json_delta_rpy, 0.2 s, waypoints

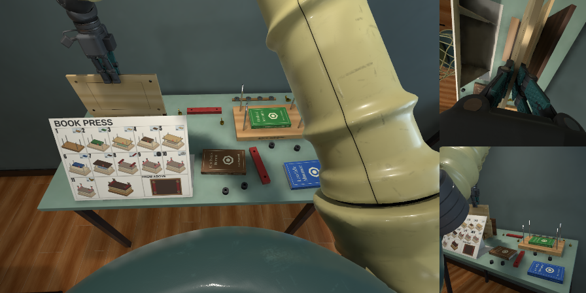R 801 172 320, 0 0 -100, 97 -23 0, 9. Head -14 52. Camera 123 -18 722, 60 -15 -78, -25 -97 0

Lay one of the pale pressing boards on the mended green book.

{"arm": {"position": {"x": -2.6, "y": -23.1, "z": 30.7}, "rotation": {"roll": 0.4, "pitch": -0.6, "yaw": 0.5}, "grip": 0.00}}
